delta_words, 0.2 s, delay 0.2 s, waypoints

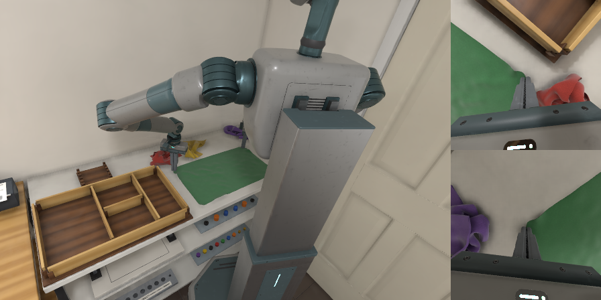R 220 851 1329, -1 100 -1, -14 -1 -99, 2. L -172 851 1039, 1 100 0, -99 1 15, 2. Base. Camera 855, 7 56 83, 99 -12 0

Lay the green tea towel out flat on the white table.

R right 1 up 2 near 1 tipaway 0 close 2 L left 2 down 1 near 2 tipleft 1 open 3 B500500500
